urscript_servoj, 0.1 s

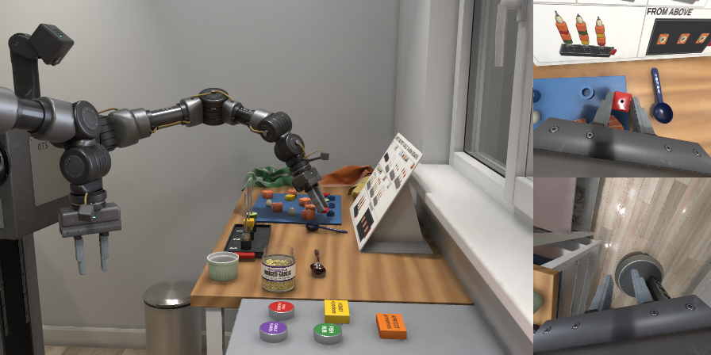R joints 125 41 -115 134 -72 18 45, 400 -267 102, 0 0 -100, -71 -71 0, 32. L joints 109 50 -125 74 -43 5 -66, 703 483 55, 53 -5 -85, -9 -100 0, 30. Torso joints 656. Base. Camera 1056 -1172 511, -30 93 -21, 95 31 0
servoj([2.1808, 0.7202, -2.0005, 2.3456, -1.2509, 0.3155, 0.7930]) # right
rq_move(180) # right
servoj([1.8995, 0.8707, -2.1790, 1.2999, -0.7549, 0.0870, -1.1459]) # left
rq_move(185) # left
set_torso([0.656])
set_base([0.000, 0.000, 0.0000])

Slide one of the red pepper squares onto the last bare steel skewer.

servoj([2.1813, 0.7197, -2.0003, 2.3444, -1.2511, 0.3168, 0.7924]) # right
servoj([1.9755, 0.8662, -2.1562, 1.4760, -0.8489, -0.0179, -0.9794]) # left
rq_move(197) # left
set_base([0.000, 0.000, -0.0004])
